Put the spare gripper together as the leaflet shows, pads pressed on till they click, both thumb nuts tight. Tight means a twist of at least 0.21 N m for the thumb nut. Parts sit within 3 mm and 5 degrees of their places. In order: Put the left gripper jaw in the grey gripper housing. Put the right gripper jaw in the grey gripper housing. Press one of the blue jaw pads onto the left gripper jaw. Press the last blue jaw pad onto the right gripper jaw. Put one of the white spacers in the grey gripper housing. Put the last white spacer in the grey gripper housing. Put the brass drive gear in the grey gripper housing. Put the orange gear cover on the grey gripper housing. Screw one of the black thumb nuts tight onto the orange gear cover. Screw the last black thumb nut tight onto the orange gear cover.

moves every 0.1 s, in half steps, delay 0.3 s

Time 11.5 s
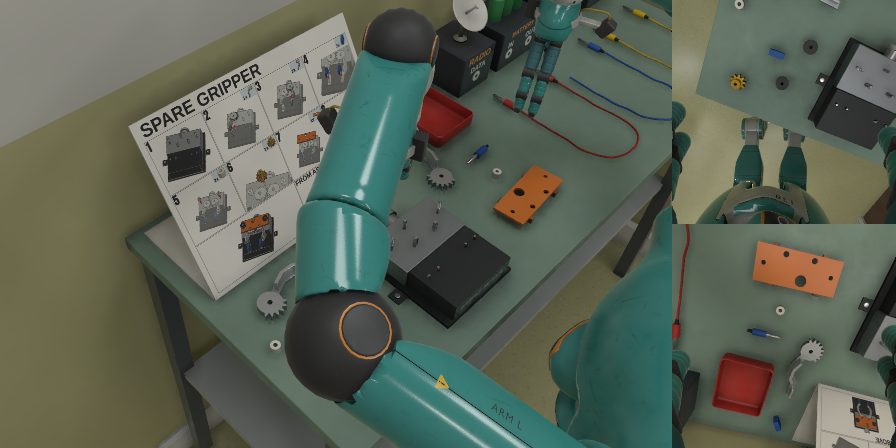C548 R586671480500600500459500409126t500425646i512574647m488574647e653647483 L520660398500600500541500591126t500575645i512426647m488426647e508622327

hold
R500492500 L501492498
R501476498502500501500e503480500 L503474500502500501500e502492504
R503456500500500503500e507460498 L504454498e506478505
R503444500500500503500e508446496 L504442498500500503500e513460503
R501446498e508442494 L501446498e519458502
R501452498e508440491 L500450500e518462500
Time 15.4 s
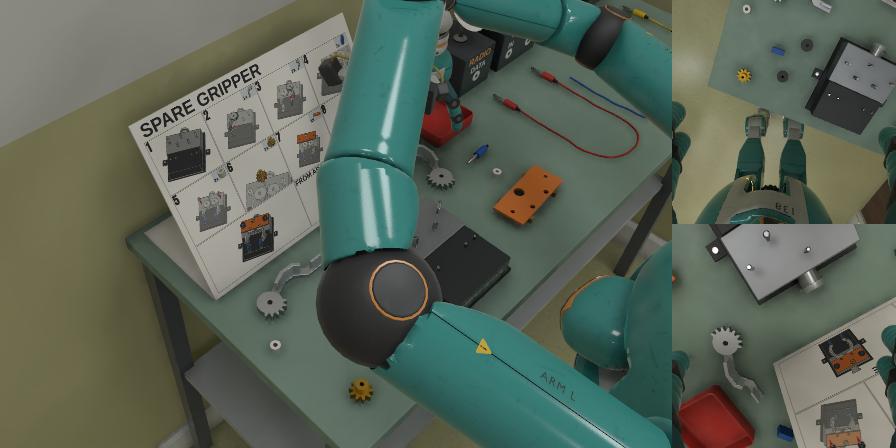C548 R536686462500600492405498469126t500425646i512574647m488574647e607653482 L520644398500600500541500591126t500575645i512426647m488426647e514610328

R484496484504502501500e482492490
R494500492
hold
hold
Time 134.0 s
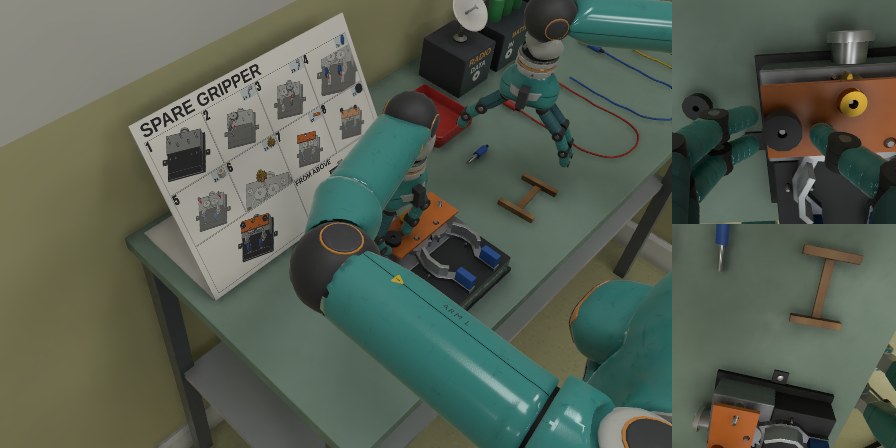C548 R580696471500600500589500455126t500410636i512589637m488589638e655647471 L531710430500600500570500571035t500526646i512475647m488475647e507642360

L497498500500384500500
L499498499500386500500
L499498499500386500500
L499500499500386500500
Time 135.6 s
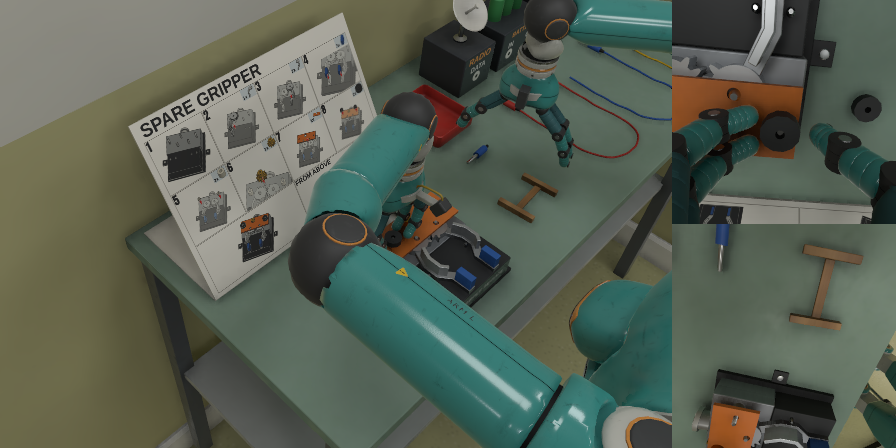C548 R580696471500600500589500455126t500410636i512589637m488589638e655647471 L530710429500600500435500424035t500526646i512475647m488475647e506638359

Lt500494500i500505500m500506500
Lt500494500i500505500m500506500
Lt500494500i500505500m500506500
Lt500494500i500505500m500506500
Lt500497500i500501500m500502500
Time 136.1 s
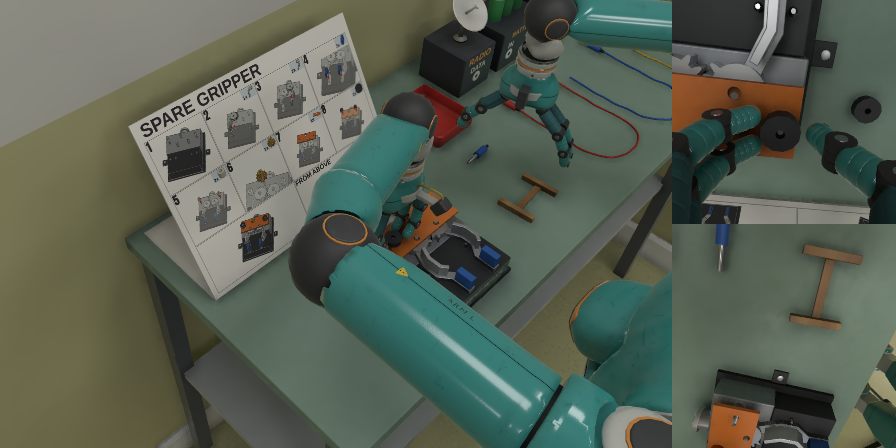C548 R580696471500600500589500455126t500410636i512589637m488589638e655647471 L530710429500600500435500424028t500523646i512477647m488478647e506638359

Lt500491496i500506498m500507497
L500500500t500483492i500513495m500514494
L500500500500502500500t500477488i500518493m500519492
L500498500500518500500
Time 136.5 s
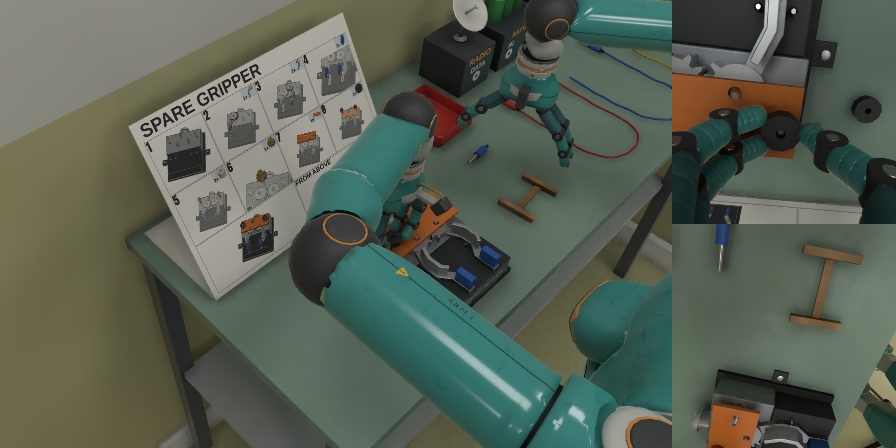C548 R580696471500600500589500455126t500410636i512589637m488589638e655647471 L530710429500600500435500424021t500519646i512480647m488482648e506638359

L500498500500542500500t500478489i500518493m500519492
L501498501500574500500
L501498501500600500500
L501500501500612500500
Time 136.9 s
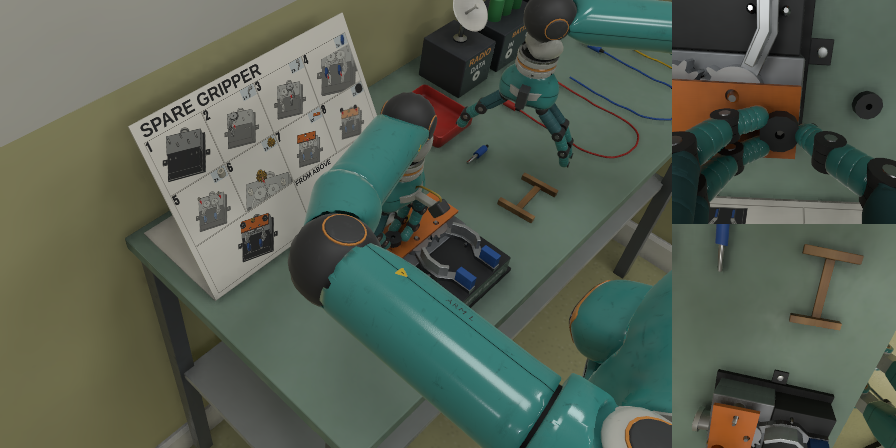C548 R580696471500600500589500455126t500410636i512589637m488589638e655647471 L530710429500600500428500431017t500516645i512482646m488483647e506638359

L501500501500616500500
L501498501500616500500
L503498500500616500500
L503498500501614501500
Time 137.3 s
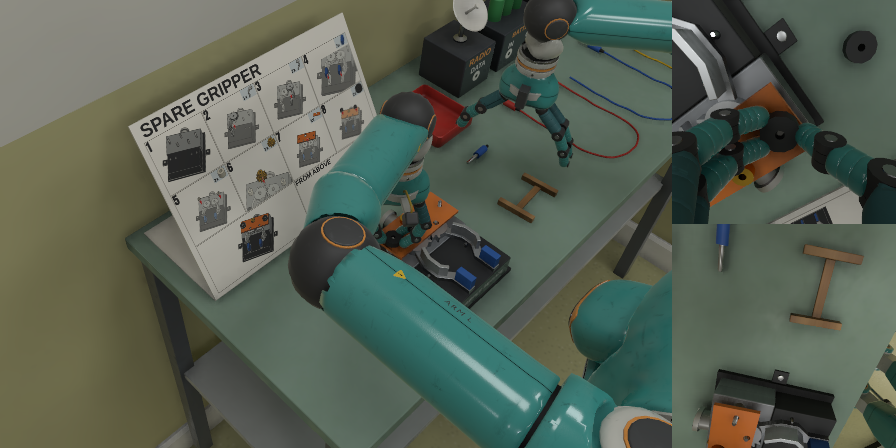C548 R580696471500600500589500455126t500410636i512589637m488589638e655647471 L530710430500600500400500498017t500516645i512482646m488483646e506640359

L503500500501614501500
L503500500500616500500
L501500499499616501500
L501500499500616500500
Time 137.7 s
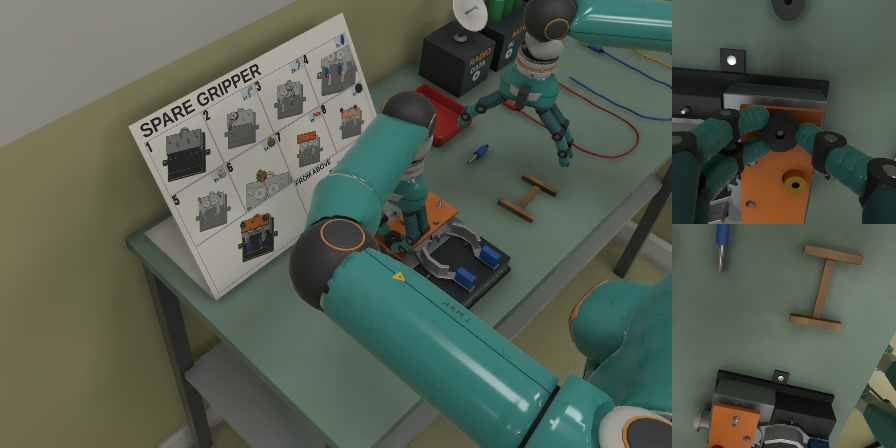C548 R580696471500600500589500455126t500410636i512589637m488589638e655647471 L530710430500600500434500575017t500516645i512482646m488484646e507641360

L503500497500616500500
L503500497500614500500
L500500497500616500500
L500498497500616500500e497494497
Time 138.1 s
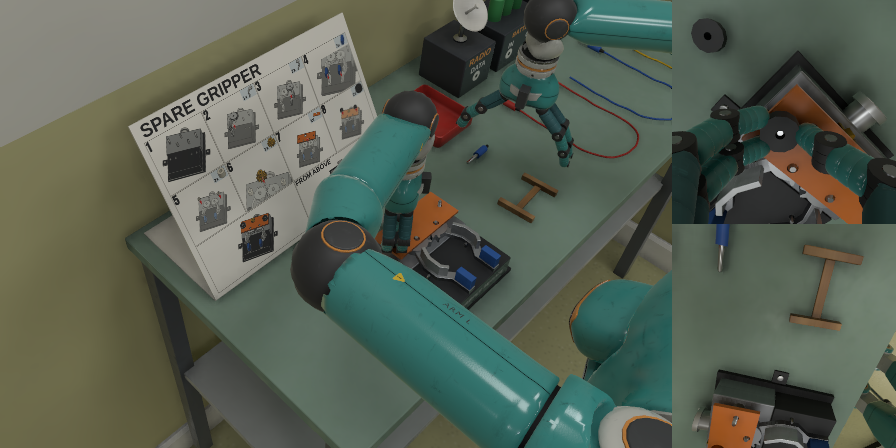C548 R580696471500600500589500455126t500410636i512589637m488589638e655647471 L530711430500600500514500599017t500516645i512482646m488484646e507642360

L500498497500614500500
L500498497500614500500
L497498497500614500500
L497498497500616500500
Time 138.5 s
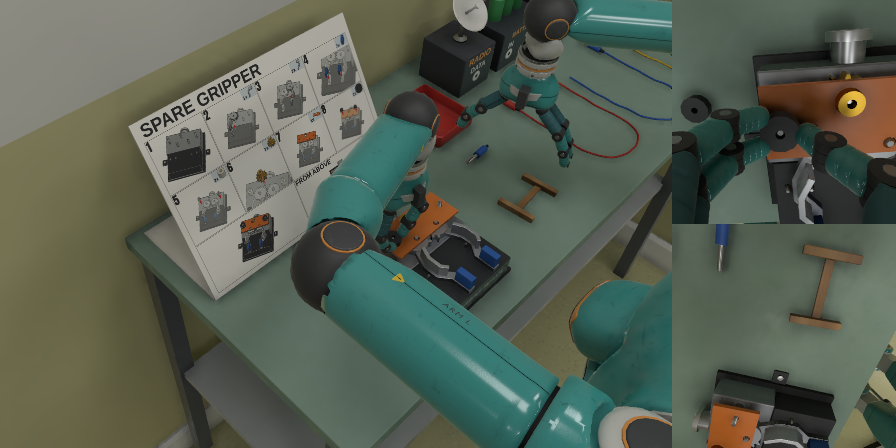C548 R580696471500600500589500455126t500410636i512589637m488589638e655647471 L531711430500600500585500553016t500516645i512482646m488484646e507642360

L499498499500608500500
L499500499501568499500
L499500501501526499500
hold
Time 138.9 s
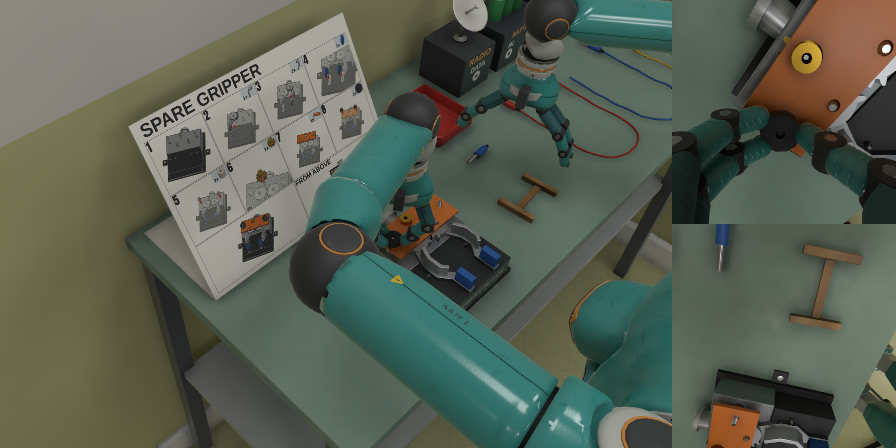C548 R580696471500600500589500455126t500410636i512589637m488589638e655647471 L531711429500600500596500472016t500516645i512482646m488484646e506642360

hold
L499498501500550500500
L499498501500590500500
L499498501500568500500t500478490i500518493m500516494
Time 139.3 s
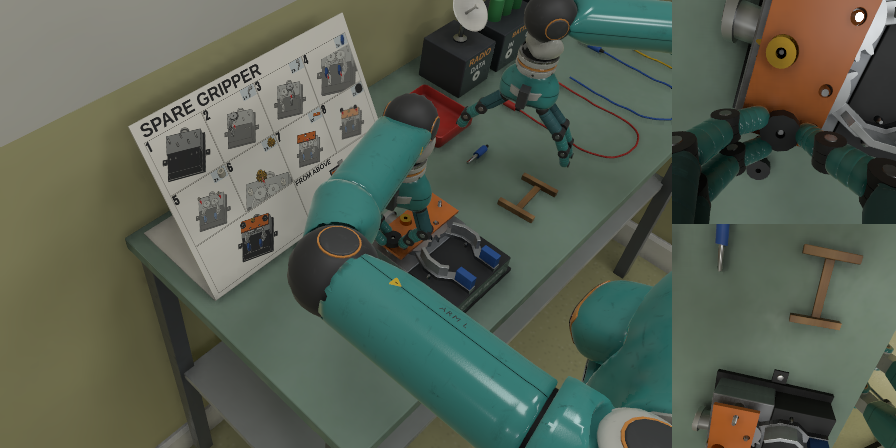C548 R580696471500600500589500455126t500410636i512589637m488589638e655647471 L531711429500600500588500453016t500516645i512482646m488485646e506642359

hold
hold
hold
Rt500509506i500490506m500489506 Lt500488495i500509497m500508497
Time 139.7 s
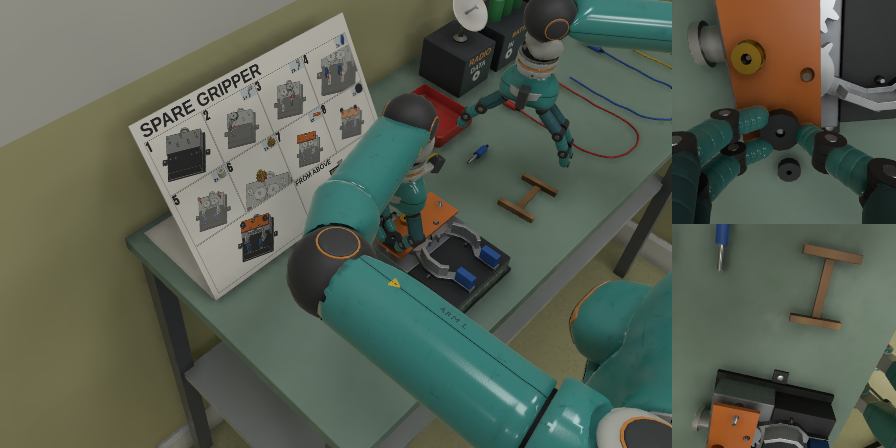C548 R580696471500600500589500455126t500410636i512589637m488589638e655647471 L530711429500600500560500420016t500516645i512482646m488486646e506643359

Rt500513508i500487508m500486508 Lt500499500i500501500m500500499
Rt500513508i500487508m500487508 Lt500501500i500499500m500498500
Rt500511505i500489505m500490505 Lt500502500i500498500m500497500
Rt500508502i500489502m500490502 L503500503500502500500t500503499i500497500m500496500
Rt500507501i500489501m500489501 Lt500508499i500492500m500490500
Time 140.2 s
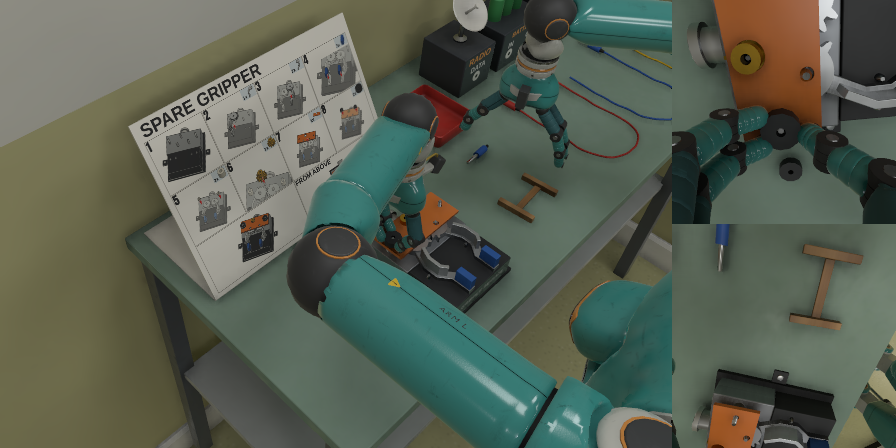C548 R580696471500600500589500455126t500419642i512580643m488579643e655647471 L530710429500600500560500420018t500518646i512481646m488485646e506643359

Ri500488500m500488500 Lt500510500m500487500
Rt500505500i500488500m500489500 Lt500507500i500495500
Rt500509500i500489500m500489500 Lm500496500
Rt500510500i500488500m500489500
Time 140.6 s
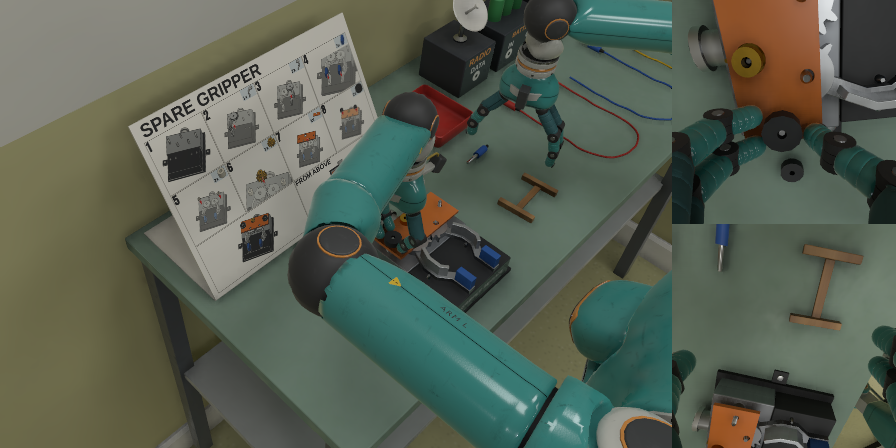C548 R580696471500600500589500455119t500430646i512566647m488566647e655647471 L530710429500600500559500419031t500524645i512476646m488478646e506643359

Rt500509500i500488500m500489500
Rt500508500i500488500m500489500 Lm500501500
Rt500508500i500488500m500489500
Rt500509500i500488500m500488500
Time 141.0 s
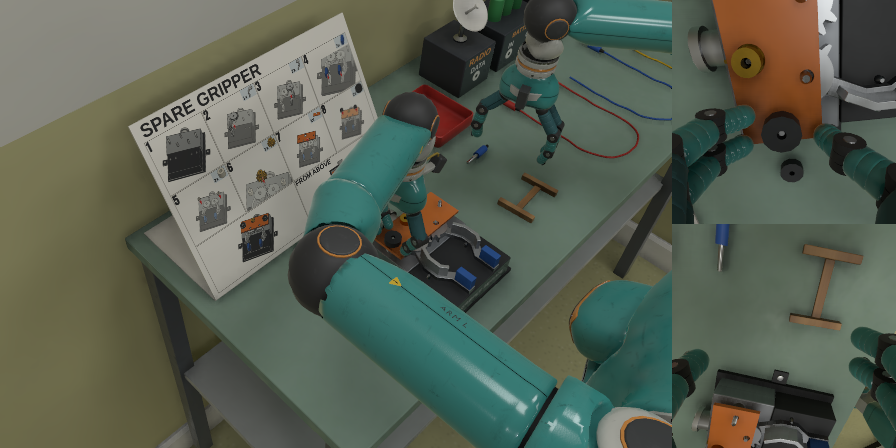C548 R580696471500600500589500455095t500440646i512551647m488552647e655647471 L530710429500600500559500419040t500529645i512472647m488471646e506643359

Rt500509500i500488500m500488500
Rt500510500i500495500m500489500
Rt500510500i500495500m500495500
Rt500509500i500496500m500496500
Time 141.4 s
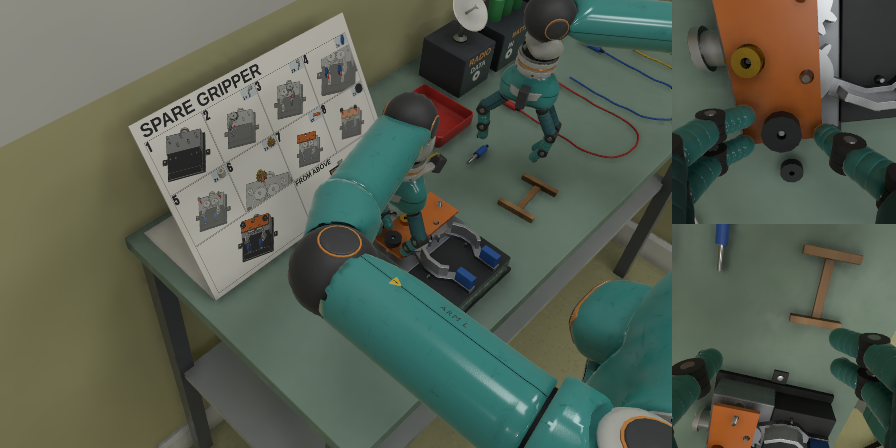C548 R580696471500600500589500455071t500450646i512537647m488538647e655647471 L530710429500600500559500419040t500529645i512472647m488472646e506643359

Rt500511500
Rt500502499i500497499m500496499
Rt500510498i500491498m500491498
Rt500502500i500499500m500499500
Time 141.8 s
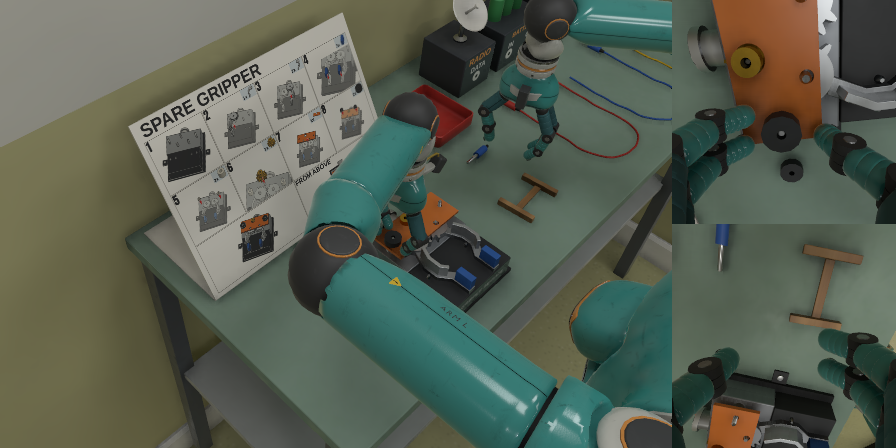C548 R580696471500600500589500455052t500462646i512530647m488531647e655647471 L530710429500600500559500419040t500529645i512472647m488472646e506643359

Rt500509498i500496499m500496499
Rt500501501i500504501m500504501
L499488499
Rt500498501 L500466497
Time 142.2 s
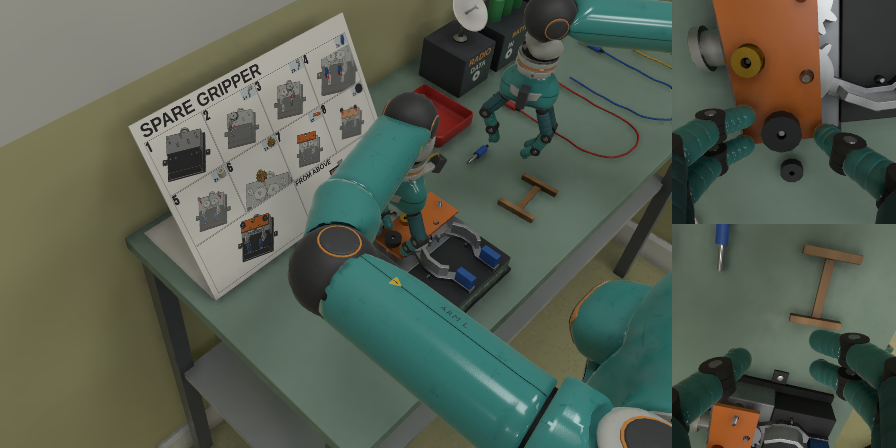C548 R580696471500600500589500455040t500469645i512526646m488526646e655647471 L530710429500600500559500419040t500529645i512472647m488472646e506643359

R490500490 L492446486500498500500
R471500473 L478440463500494500500
R447504454 L463454438500492500500
R426508435 L451478417500488500500
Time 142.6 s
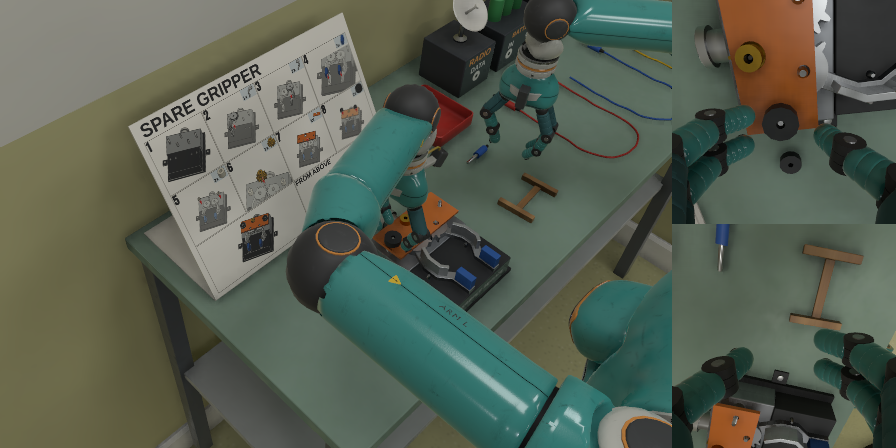C548 R580696470500600500589500455041t500470646i512528647m488528647e655647471 L530706429500600500559500420040t500529645i512472647m488472646e506641359

R415510423e404512490 L445496406500486500500
R408510419 L442498403500484500500e454486400
R405508419 L442496403499484499500e464484399
R407508420 L442498403499486499500
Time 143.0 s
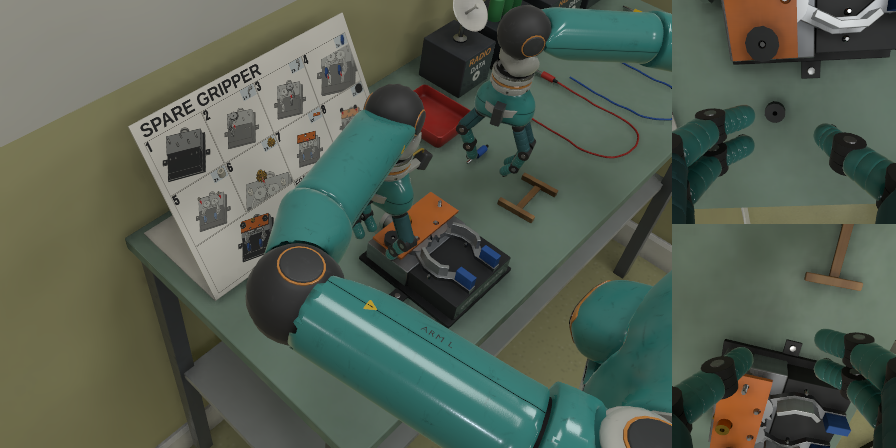C548 R567698459500600500590500455042t500470646i512529647m488529647e643650470 L521698414500600500565500424040t500529645i512472647m488472646e497635347

R408510422 L444498404499486499500
R408510419 L441496404497484500500
R408512419 L442494406499486501500
R412516421 L447498404500486500500
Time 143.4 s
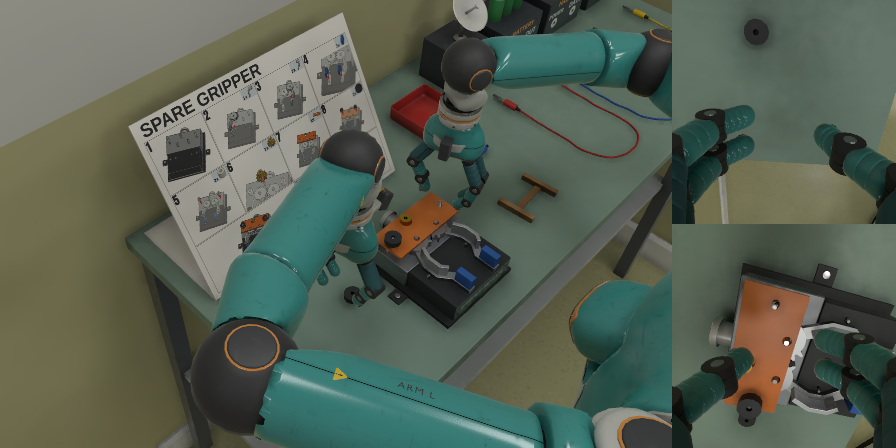C548 R547700442500600500589500455042t500470646i512529647m488529647e620652465 L509697393500600501573501432040t500529645i512472647m488472646e488632324

R417526425 L448500409499486499500
R423540432 L451498417499486499500e514482414
R439548448 L459498431500488500500
R460542467 L470498451500492500500
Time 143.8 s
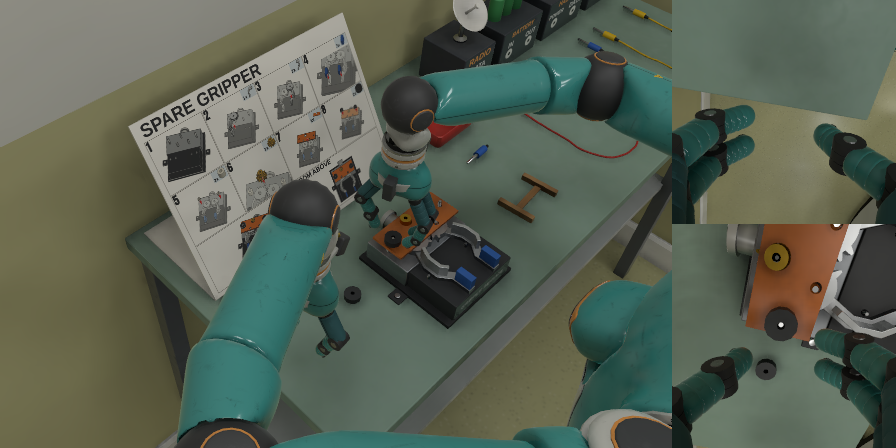C548 R527703425500600500589500455042t500470646i512529647m488529647e599653452 L496696372500600501581500441040t500529645i512472647m488472646e487630301

R481528483 L484498471
R494512494 L493500490
L499500499499500501500
hold
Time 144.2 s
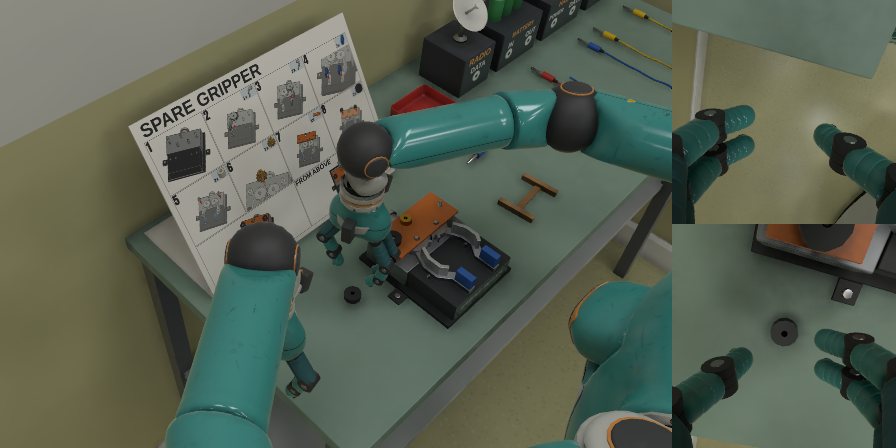C548 R515712414500600500589500455042t500470646i512529647m488529647e586656439 L488696359500600501585500447040t500529645i512472647m488472646e490628285

hold
R499518499
R499536499
R500546497
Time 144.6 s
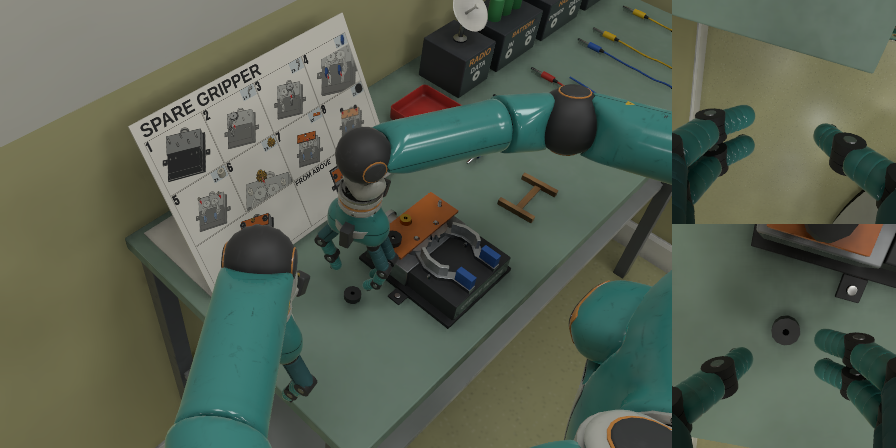C548 R515713414500600500589500455042t500470646i512529647m488529647e586657438 L488696358500600500585500447040t500529645i512472647m488472646e490627284

R499548499
R499542499
R500532497
R501516499
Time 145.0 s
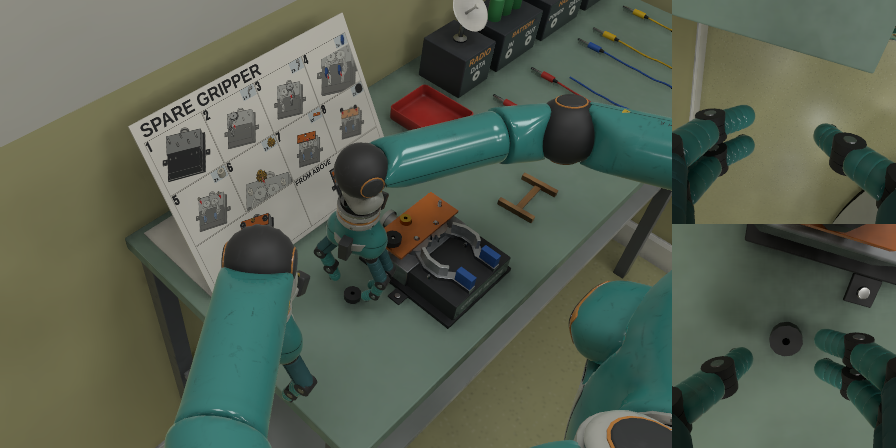C548 R515720414500600500590500455042t500470646i512529647m488529647e586661437 L488696358500600500585500447040t500529645i512472647m488472646e490627284

hold
hold
R500502500
hold
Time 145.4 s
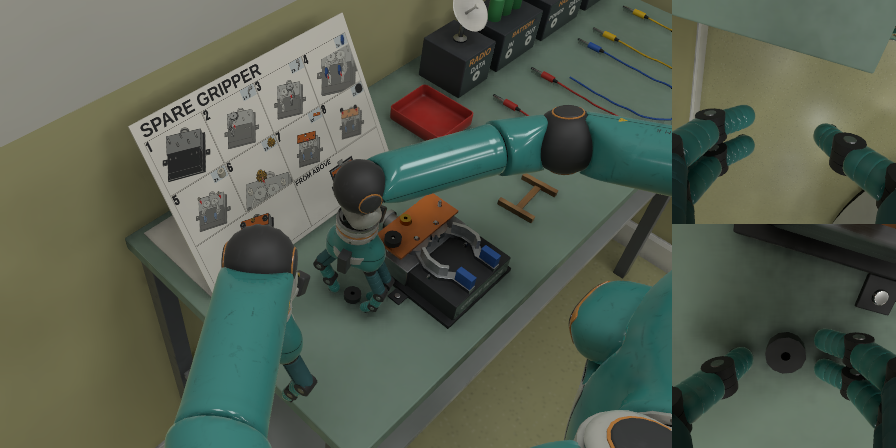C548 R515726413500600500590500455042t500470646i512529647m488529647e586664436 L488696358500600500585500447040t500529645i512472647m488472646e490627284

R500500500
Rt500505500i500495500m500495500
hold
Rt500505500i500495500m500495500
Rt500505500i500495500m500495500
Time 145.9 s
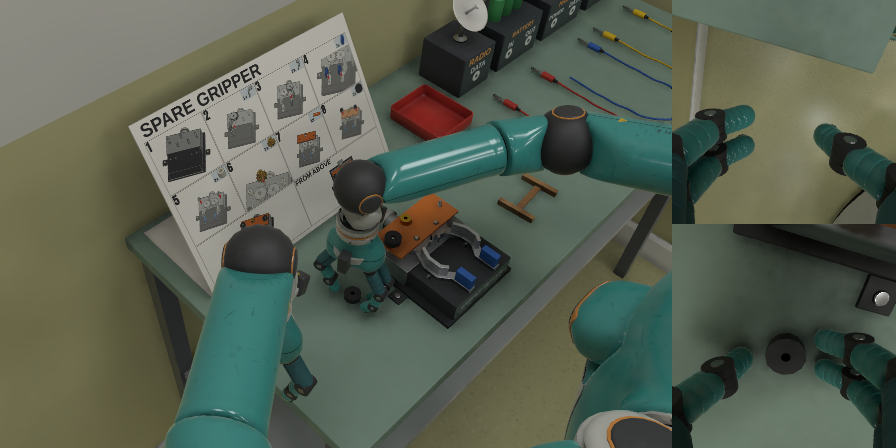C548 R515726413500600500589500455042t500470646i512529647m488529647e586664436 L488696358500600500585500447040t500529645i512472647m488472646e490627284

Rt500505500i500495500m500495500
Rt500505500i500495500m500495500
Rt500505500i500495500m500495500
Rt500505500i500495500m500495500
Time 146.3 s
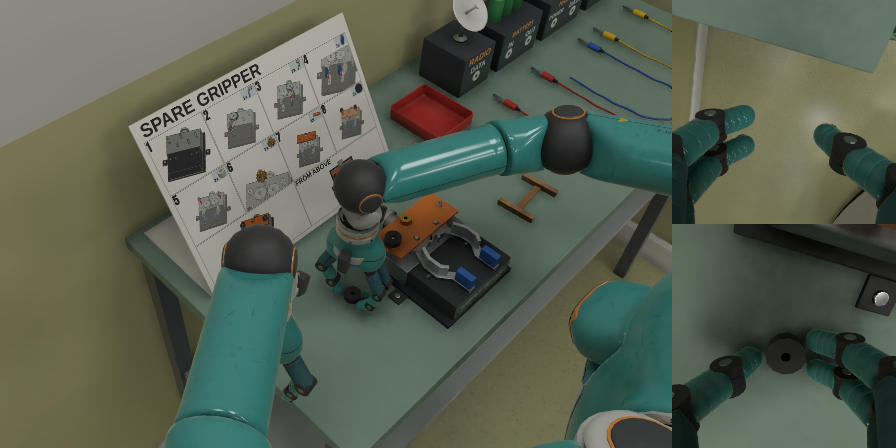C548 R515726413500600500589500455029t500477646i512522647m488522647e586664436 L488696358500600500585500447040t500529645i512472647m488472646e490627284

Rt500500499i500499500m500495500
Rm500495500
Rt500505498i500496498m500498499
Rt500511497i500493498m500496498
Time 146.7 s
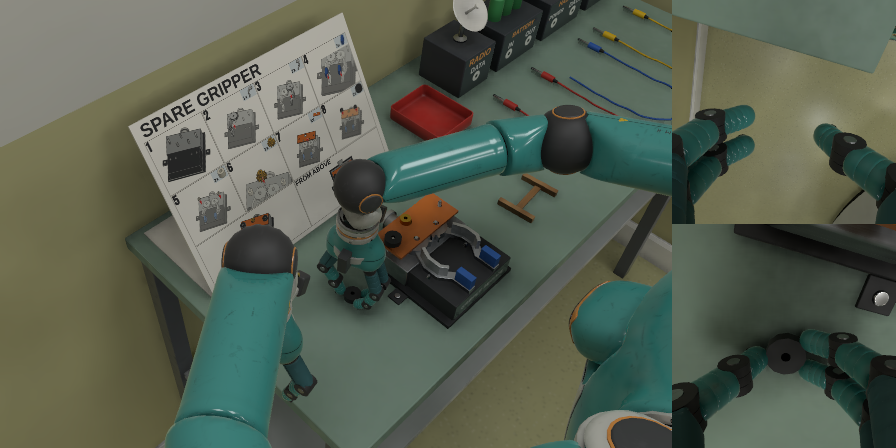C548 R515726413500600500589500455021t500481646i512519647m488517647e586664436 L488696358500600500585500447040t500529645i512472647m488472646e490627284

hold
Rt500510497i500492498m500494498
Ri500491497
R500488500m500493497
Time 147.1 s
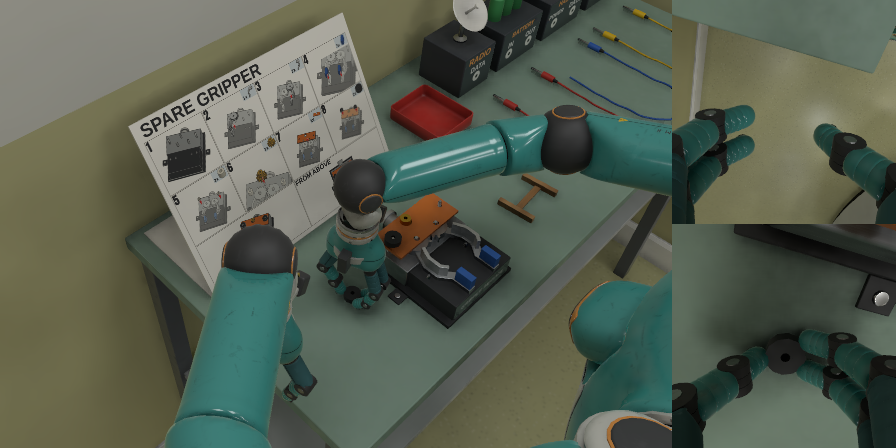C548 R515726414500600500589500455019t500481645i512518647m488516647e586664436 L488696358500600500585500447040t500529645i512472647m488472646e490627284

R501464499
R504438504500496500500
R510416513500492500500e505452523
R526414530500486500500e520450539
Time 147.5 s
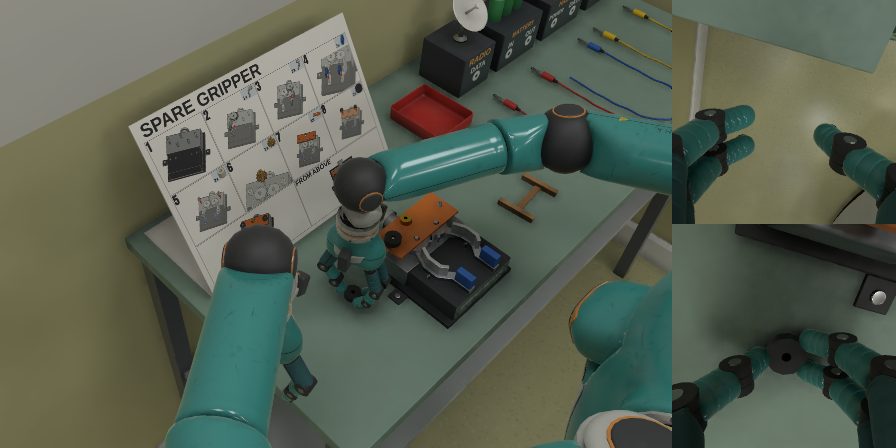C548 R515724413500600500589500455018t500482645i512519647m488516646e586664436 L488696358500600500585500447040t500529645i512472647m488472646e490627284

R547426552500478500500
R564450569499474499500t500510497i500491497 L501502501
R574474576499474499500t500512496i500490497m500493498
R578490581500474497500t500513495i500489496m500492497
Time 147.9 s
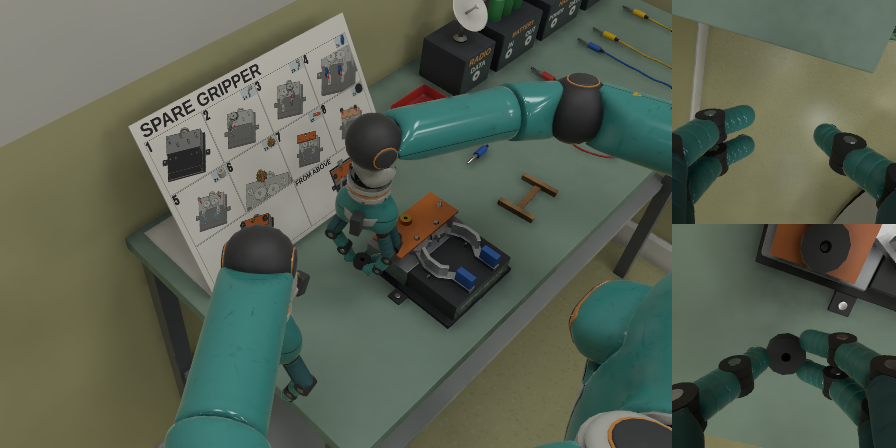C548 R519707418499600500593501463018t500482645i512518647m488516646e588655441 L488696358500600500585500447040t500529645i512472647m488472646e490627284

R579500582500476497500t500513495i500488496m500491497
R576502579500478500500
R569506575500478500500
R554512559500482500500
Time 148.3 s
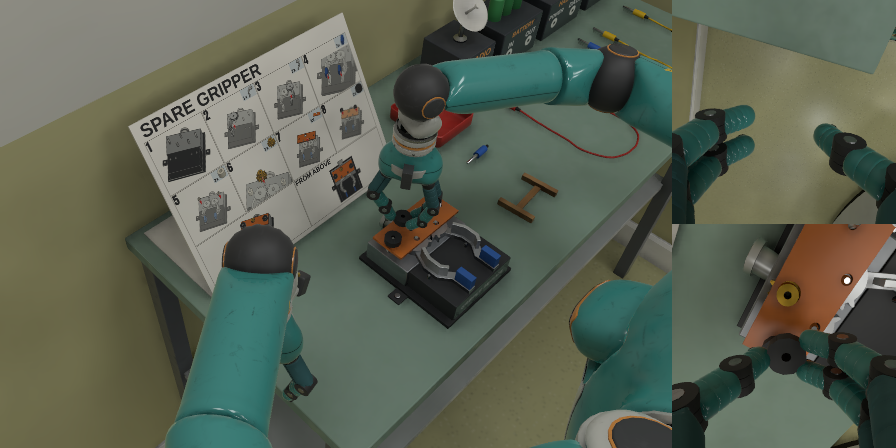C548 R535702435500600500598500482018t500482645i512518647m488516646e604652456 L488696358500600500585500447040t500529645i512472647m488472646e490627284

R532524536499490499500
R512524516500496497500
R503514506
hold
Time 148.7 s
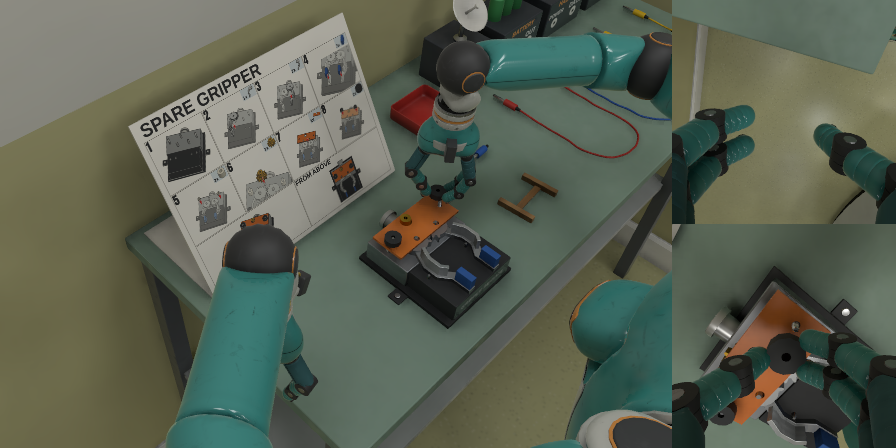C548 R549704449499600500600501496018t500482645i512518647m488515646e621653465 L488696358500600500585500447040t500529645i512472647m488472646e490627284

R500500500
hold
R501500499501500501500
R503502494
R503506494501500501500
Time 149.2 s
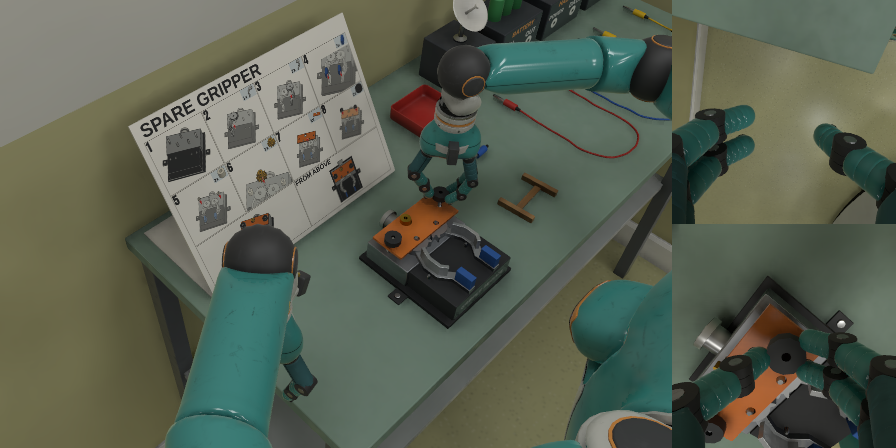C548 R550706450500600500600500497018t500482645i512518647m488515646e622655465 L488696358500600500585500447040t500529645i512472647m488472646e490627284

R501514496
R501514499
hold
hold
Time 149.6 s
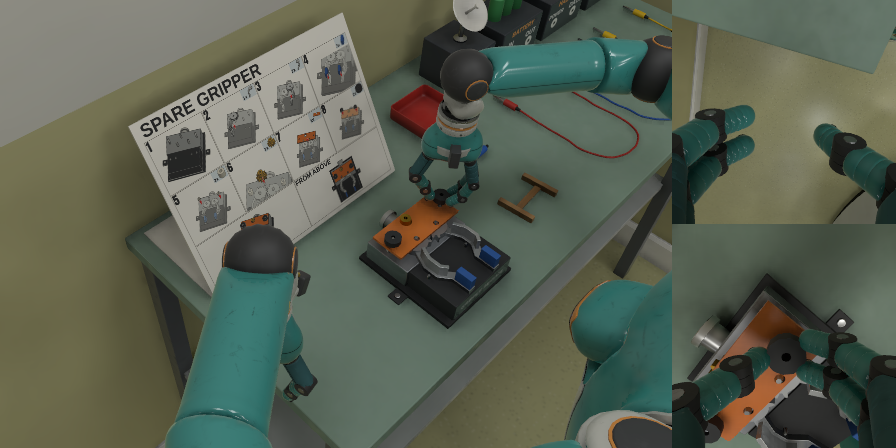C548 R550707450499600501600501497018t500482645i512518647m488515646e623655465 L488696358500600500585500447040t500529645i512472647m488472646e490627284

R500500500
R501494499
R500494497
R499494499
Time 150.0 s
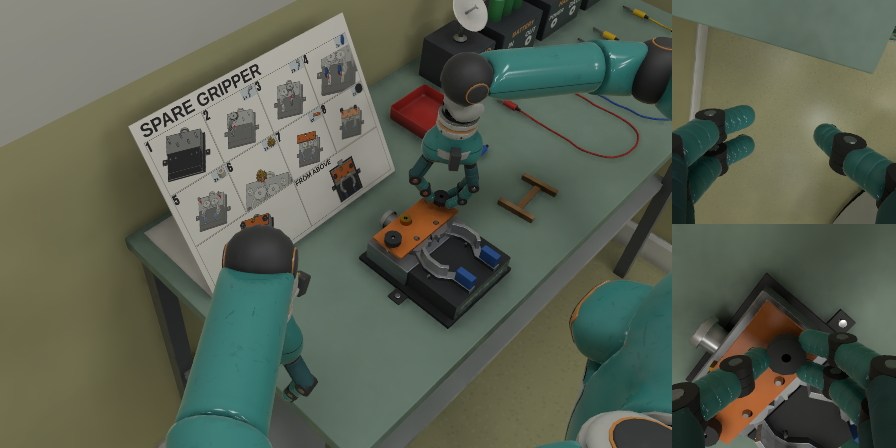C548 R550708449499600501600501497018t500482645i512518646m488515646e623655465 L488696358500600500585500447040t500529645i512472647m488472646e490627284

hold
hold
R501502504500500503500
R501504507
